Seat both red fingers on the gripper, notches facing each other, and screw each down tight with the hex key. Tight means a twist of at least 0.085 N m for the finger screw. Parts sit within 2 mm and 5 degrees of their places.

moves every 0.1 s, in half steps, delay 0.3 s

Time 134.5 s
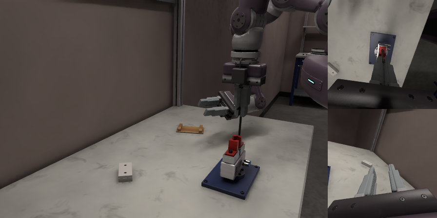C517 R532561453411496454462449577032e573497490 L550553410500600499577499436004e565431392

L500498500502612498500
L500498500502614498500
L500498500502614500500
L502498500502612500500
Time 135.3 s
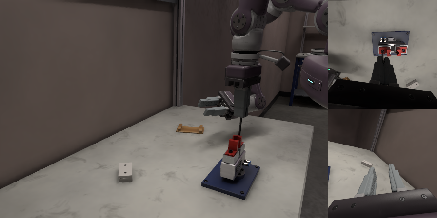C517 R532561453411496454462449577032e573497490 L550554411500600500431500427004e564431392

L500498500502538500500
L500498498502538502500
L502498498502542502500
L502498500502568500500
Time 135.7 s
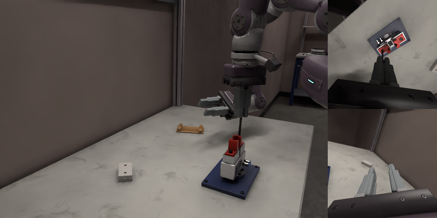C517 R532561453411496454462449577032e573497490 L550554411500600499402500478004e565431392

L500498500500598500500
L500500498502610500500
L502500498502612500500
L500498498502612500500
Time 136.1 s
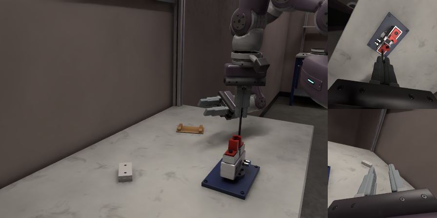C517 R532561453411496454462449577032e573497490 L550554411500600500400500508004e565431392

L500498498502614500500
L500500498502614502500
L500500498502614502500
L500500500502614502500
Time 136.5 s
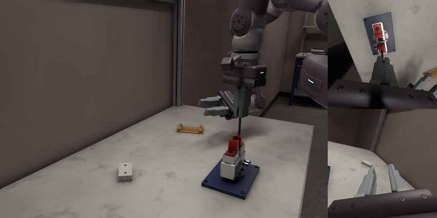C517 R532561453411496454462449577032e573497490 L550554411501600500448501586004e564431392

L500500500502606500500
L498498500502564500500
L498498500502522502500
hold
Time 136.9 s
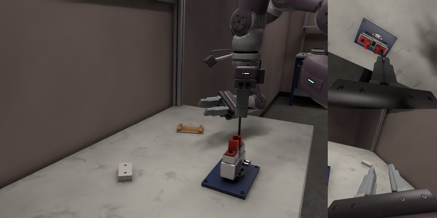C517 R532561453411496454462449577032e573497490 L550554411501600500521500598004e565431392

hold
L500492500
L500484500502490502500
L500486500502450502500
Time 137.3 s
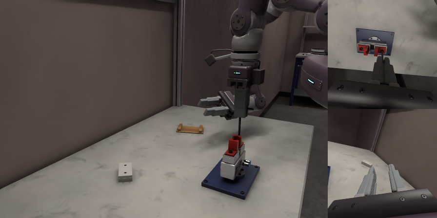C517 R532561453411496454462449577032e573497490 L550554410501600499558500581004e565431392

L502494496500408500500
L502498496500390500500
L502498498500388502500
L502498498498388500500
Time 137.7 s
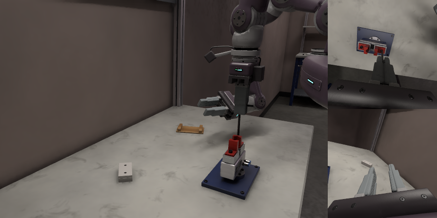C517 R532561453411496454462449577032e573497490 L550552411500600500544500590004e566430390

L502498498498386500500
L502498498500388500500e496498506
L502498498500388502500
L500500496500386500500
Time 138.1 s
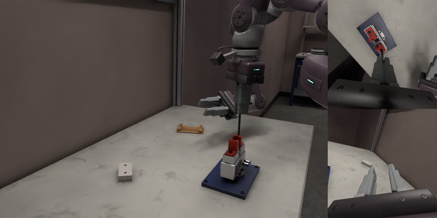C517 R532561453411496454462449577032e573497490 L550552411500600500472500596004e566430390

L502500498500386500500
L502498498500386500500
L502498498500386500500
L502498498500386500500
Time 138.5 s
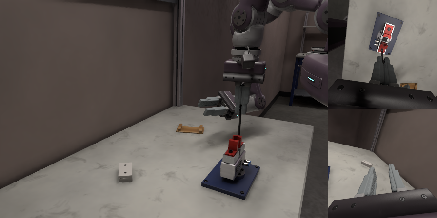C517 R532561453411496454462449577032e573497490 L550552411500600500405500530004e565429391

L502498498500388502500
L502498498500386502500
L502500498500386500500
L500500498500386500500
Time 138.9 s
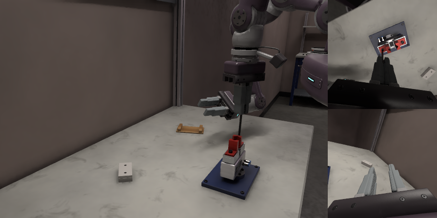C517 R532561453411496454462449577032e573497490 L550552411500600500416500446004e565429390

L500498496500386500500
L502498496500388500500
L502498498500388500500
L502498498500386502500
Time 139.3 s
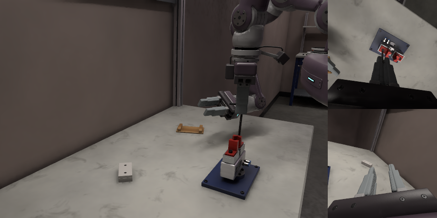C517 R532561453411496454462449577032e573497490 L550552411500600500477500403004e565429391

L502498498500386502500
L502500498500386500500
L500500498500386500500
L500502498500386502500
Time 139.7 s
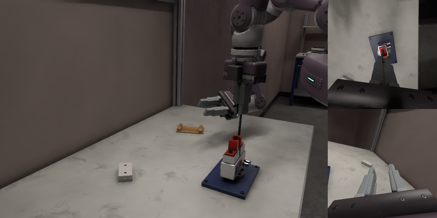C517 R532561453411496454462449577032e573497490 L550552411500600500568500426004e565429390

L502502498500394502500
L502500498500436500500
L502498498500478500500
hold
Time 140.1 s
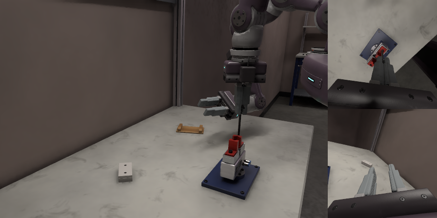C517 R532561453411496454462449577032e573497490 L550552411500600500600500494004e565430391

hold
L502500496
L502502494
L502504494
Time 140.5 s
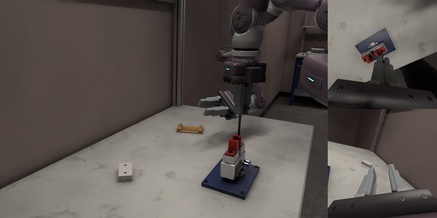C517 R532561453411496454462449577032e573497490 L550552411500600500594500534004e565430391

L502506498500508500500
L500506500500548500500
L500504502500590500500
L500504502502610500500
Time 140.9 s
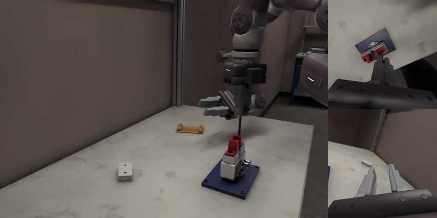C517 R532561453411496454462449577032e573497490 L550553410500600500594500534004e565430391

L500504500502614500500
L500504500504616498500
L500504500502616498500
L502504500502614500500
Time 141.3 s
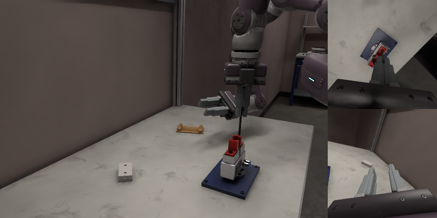C517 R532561453411496454462449577032e573497490 L550553410500600499599500488004e565431392

L502504500502614500500
L502504500502616500500
L500504498502616498500
L500504498502614498500
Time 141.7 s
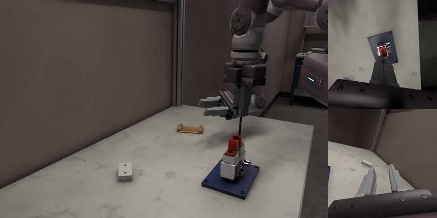C517 R532561453411496454462449577032e573497490 L550553410500600499545500411004e565431391

L500504498502614500500
L502504500502616502500
L500504500500616500500
L500498500500614500500
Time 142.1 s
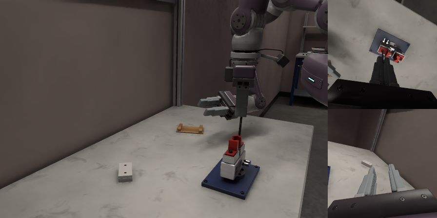C517 R532561453411496454462449577032e573497490 L550553410501600500461500408004e565431391

L500498498502612500500
L500498498502614500500
L502498500502614500500
L502498500502614500500
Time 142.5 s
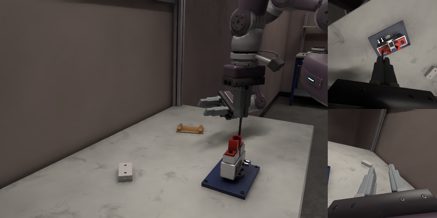C517 R532561453411496454462449577032e573497490 L550554411500600499404500471004e564431392

L500498498502614500500
L500498498502612500500
L500498500502614500500
L500500500502614500500
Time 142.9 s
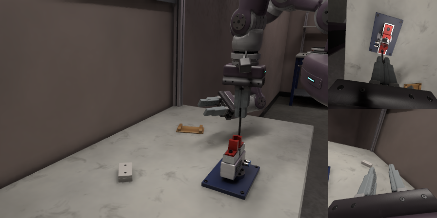C517 R532561453411496454462449577032e573497490 L550554411500600499417501555004e565431392

L500500498502614500500
L500500498502614500500
L500500498502604502500
L500498498502564502500
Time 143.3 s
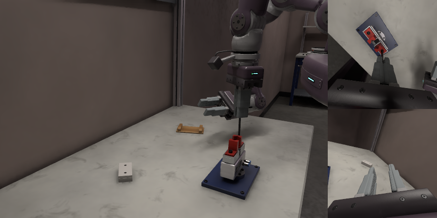C517 R532561453411496454462449577032e573497490 L550554411501600499488501599004e564431392

L500498500502522502500
hold
hold
L500492500
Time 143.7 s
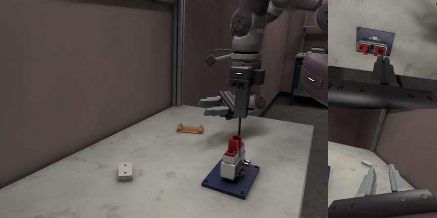C517 R532561453411496454462449577032e573497490 L550554410500600500556500583004e565431392

L500484500502492500500
L500486500502452502500
L502494496500408500500
L502498496498390500500
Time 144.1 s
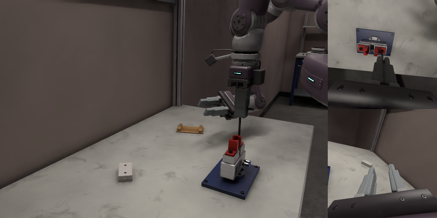C517 R532561453411496454462449577032e573497490 L550554410500600500557500582004e565431391

L502498496498388500500
L502498498500386500500
L502498498500386502500
L502500498498388502500
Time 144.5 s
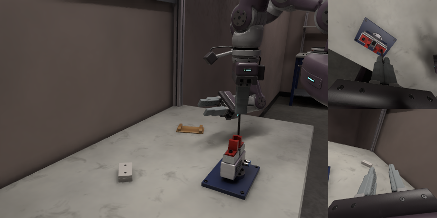C517 R532561453411496454462449577032e573497490 L550552411500600501514499599004e566430390

L502500496500388500500
L502498498500386500500
L502498498500386500500
L502498498500388500500
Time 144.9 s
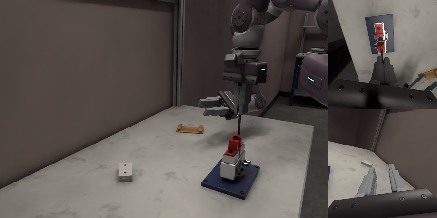C517 R532561453411496454462449577032e573497490 L550552411499600500426500567004e566430390

L500498498500386500500
L500498498500386500500
L502500498500386502500
L502500498500386502500
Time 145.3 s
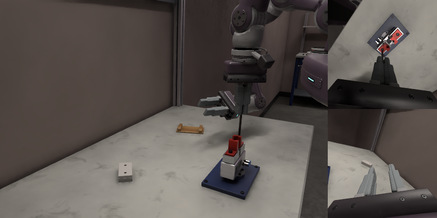C517 R532561453411496454462449577032e573497490 L550552411500600500401500486004e566430390

L502498498500386500500
L502498498500386500500
L502498498500388500500
L502498498500388500500
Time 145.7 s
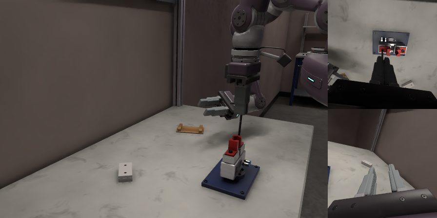C517 R532561453411496454462449577032e573497490 L550552411500600500447500415004e566430390

L500498498500386502500
L500500498500386502500
L502500498500386502500
L502500496500386502500
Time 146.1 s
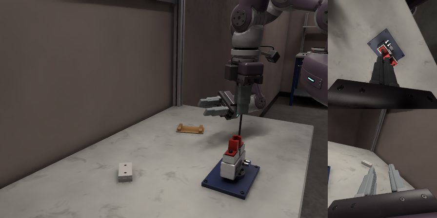C517 R532561453411496454462449577032e573497490 L550552411500600500531500405004e566430390

L502500496500386500500
L502500498500386500500
L502500498500394502500
L502500498500436502500
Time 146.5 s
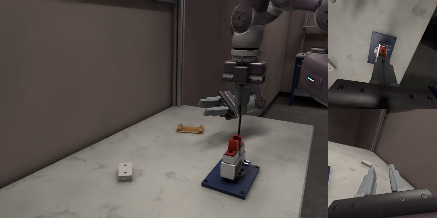C517 R532561453411496454462449577032e573497490 L550552411500600500593500463004e566430390

L502498498500478500500
hold
hold
L502502496
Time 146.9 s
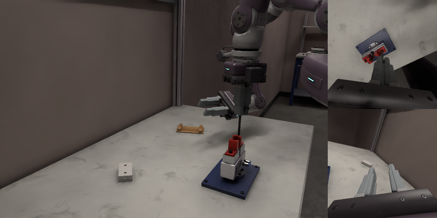C517 R532561453411496454462449577032e573497490 L550552411500600500595500532004e566430390

L502504494
L502506494
L502508498500508500500
L500506500500548500500
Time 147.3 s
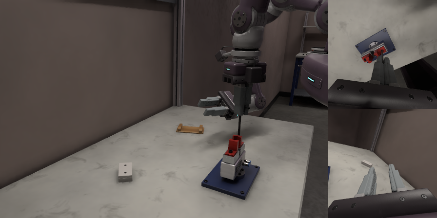C517 R532561453411496454462449577032e573497490 L550552411500600500594500534004e566430390

L500504500500590500500
L500504500502610500500
L500506500502616498500
L500506500502616498500
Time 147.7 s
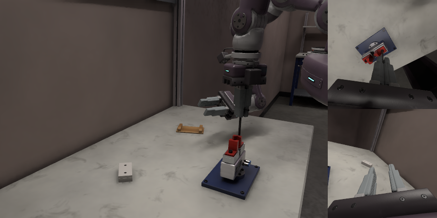C517 R532561453411496454462449577032e573497490 L550553410500600500598500519004e565431391

L500506500502616500500
L502506500502614500500
L502506498502614500500
L500506498502616498500
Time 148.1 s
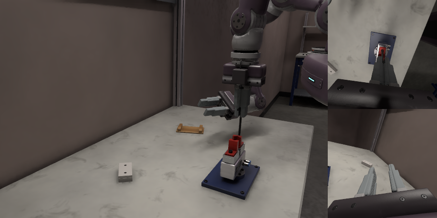C517 R532561453411496454462449577032e573497490 L550553410500600499579499438004e565431391

L500506498500616498500
L502506498500614500500
L502506498502614500500
L500506498502616500500
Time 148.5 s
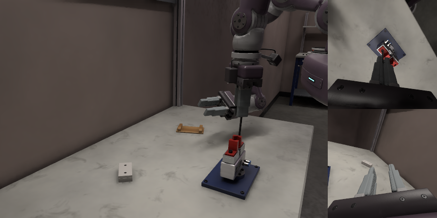C517 R532561453411496454462449577032e573497490 L550553410500600500514500401004e565431391

L500506498502616500500
L500506498500616500500
L500504500500614500500
L502500500500614500500
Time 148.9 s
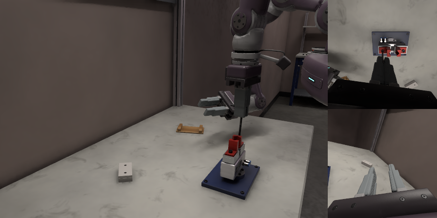C517 R532561453411496454462449577032e573497490 L550554410500600500426500433004e565431391

L502500498502614500500
L500500498502614500500
L500500498502614500500
L500500498502614500500
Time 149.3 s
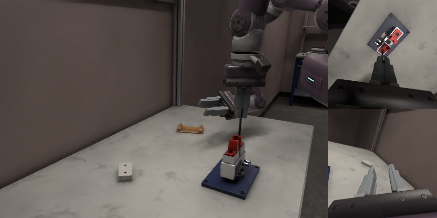C517 R532561453411496454462449577032e573497490 L550554411500600499400500503004e565432391

L500500498502614500500
L500500498500614500500
L500500498500614502500
L500500498502614502500
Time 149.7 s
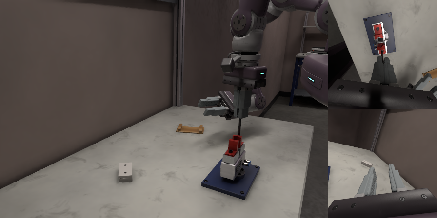C517 R532561453411496454462449577032e573497490 L550554410500600500448500585004e565432391

L500500498502606500500
L500500498502566500500
hold
L500500500
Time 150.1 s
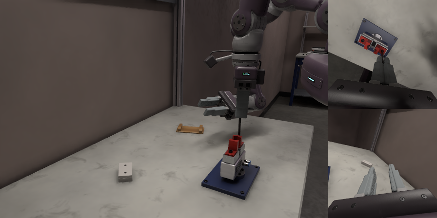C517 R532561453411496454462449577032e573497490 L550554410500600499532501595004e565432391

hold
hold
L500492500
L500486498502492502500
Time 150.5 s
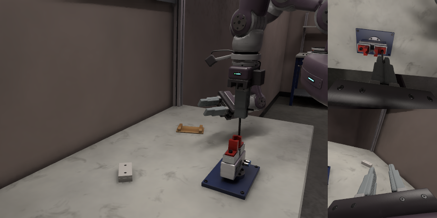C517 R532561453411496454462449577032e573497490 L550554410500600500558500582004e565432391

L500486498502452502500
L502494498500408500500
L502498498498390500500
L502498498498388500500
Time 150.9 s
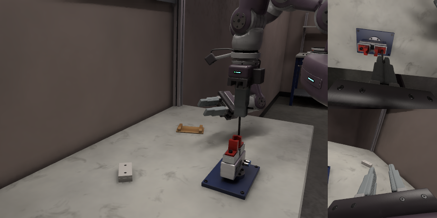C517 R532561453411496454462449577032e573497490 L550553411500600500556500583004e565431390

L502498498500388502500
L502500498500386502500
L502500498500386500500
L502498496500388500500
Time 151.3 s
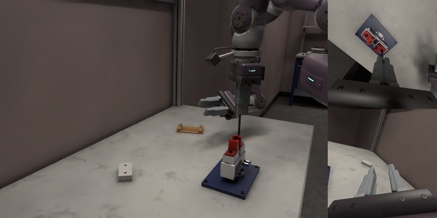C517 R532561453411496454462449577032e573497490 L550552411500600500482500598004e566430390

L500498496500388500500
L502498498500386500500
L502498498500386500500
L502500498500388500500
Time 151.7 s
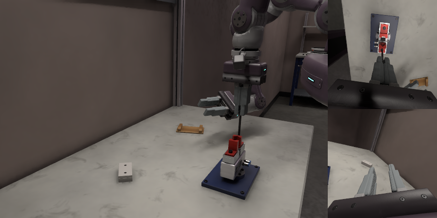C517 R532561453411496454462449577032e573497490 L550552411500600500413500550004e566430390

L502500498500386500500
L502498498498386500500
L502498498500386500500
L500498498500386502500
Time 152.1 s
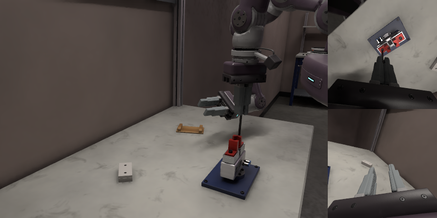C517 R532561453411496454462449577032e573497490 L550552411500600500406500466004e566430390

L500498498500388502500
L502500498500388500500
L502500498500386500500
L502498498500386502500
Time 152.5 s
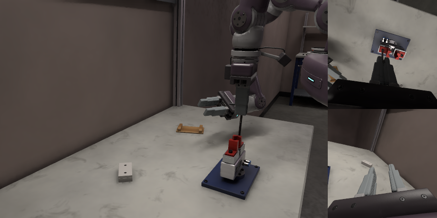C517 R532561453411496454462449577032e573497490 L550552411500600500466500406004e566430390

L502498498500386502500
L502498498500386500500
L502500498500386500500
L500500498500388502500
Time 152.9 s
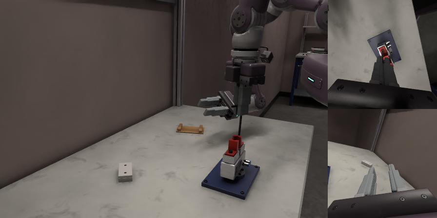C517 R532561453411496454462449577032e573497490 L550552411500600500550500414004e566430390

L500500496500388502500
L502500496500394502500
L502500498500434500500
L502500498500478500500
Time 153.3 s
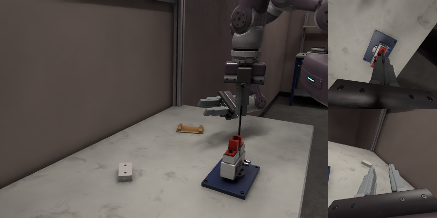C517 R532561453411496454462449577032e573497490 L550552411500600500599500483004e566430390

hold
L502498498500500500500
L502498498
L502500496
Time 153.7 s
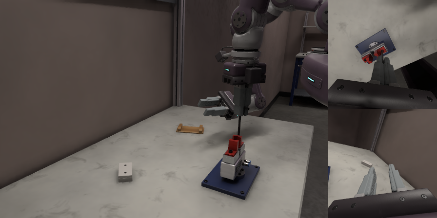C517 R532561453411496454462449577032e573497490 L550553411500600500594500533004e566431390

L504502494
L504504496
L502506498500508500500
L500506500500548500500
L500504500500590500500
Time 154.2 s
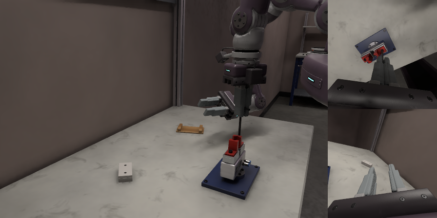C517 R532561453411496454462449577032e573497490 L550553410500600500594500533004e566431390

L500504500502610498500
L500504500502614498500
L500504500502614500500
L502504500502614500500
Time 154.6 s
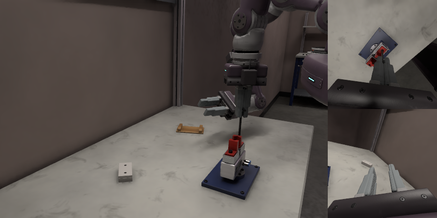C517 R532561453411496454462449577032e573497490 L550554410500600499599500488004e566431391

L502504500502616498500
L502504500502616498500
L502504500502614498500
L502504500502614500500
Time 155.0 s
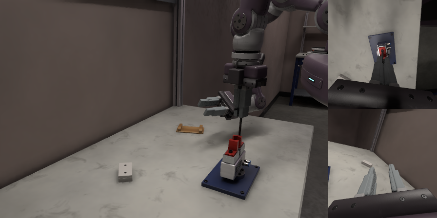C517 R532561453411496454462449577032e573497490 L550554410499600500563500423004e565431391

L502504500500614500500
L502502500500616500500
L500498500502614498500
L500500498502612498500
